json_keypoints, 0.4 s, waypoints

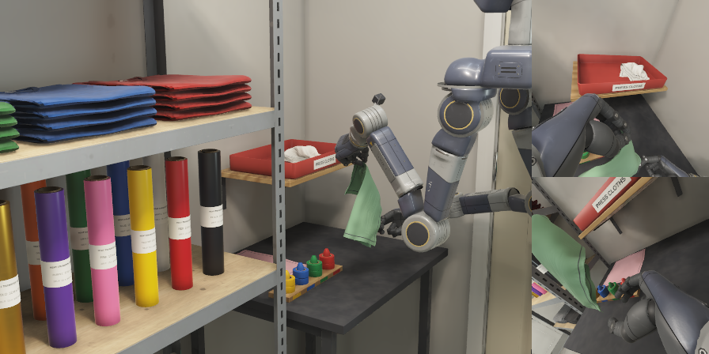R 384 -43 896, -1 96 -29, 100 1 0, 34, tips 16 24 124, 23 73 125, 6 74 125, -10 40 65, -21 39 58. L 441 44 1117, 0 -71 -71, -100 0 0, 0, tips 18 -37 124, 24 -45 124, 5 -44 124, -10 -43 56, -22 -42 51. Base. Camera -461 1659 1490, 59 -77 -22, -80 -61 -2
{"right": {"points": [384.6, -158.3, 931.2, 356.6, -43.7, 896.2, 410.9, -43.3, 896.1], "thumb": [15.8, 24.0, 123.5], "index": [23.4, 72.8, 125.1], "middle": [6.2, 73.7, 124.6], "ring": [-9.7, 40.0, 64.7], "little": [-21.3, 39.4, 58.3]}, "left": {"points": [440.8, 129.1, 1202.2, 430.8, 44.2, 1117.4, 450.8, 44.2, 1117.4], "thumb": [17.9, -37.2, 123.9], "index": [23.8, -45.4, 124.0], "middle": [4.7, -44.3, 124.1], "ring": [-9.7, -42.7, 55.7], "little": [-22.0, -41.7, 50.9]}, "base": [0.0, 0.0, 0.000]}

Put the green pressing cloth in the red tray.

{"right": {"points": [392.4, -126.1, 904.9, 361.6, -7.0, 892.1, 421.9, -6.7, 892.0], "thumb": [14.8, 19.0, 124.5], "index": [23.4, 73.8, 125.1], "middle": [6.2, 74.7, 125.6], "ring": [-9.7, 40.0, 65.7], "little": [-21.3, 39.4, 59.3]}, "left": {"points": [440.6, 129.1, 1202.3, 430.5, 44.2, 1117.5, 450.5, 44.2, 1117.5], "thumb": [17.0, -55.8, 116.3], "index": [20.2, -37.2, 120.1], "middle": [4.6, -36.5, 119.8], "ring": [-9.9, -42.5, 55.7], "little": [-21.4, -41.0, 51.2]}}
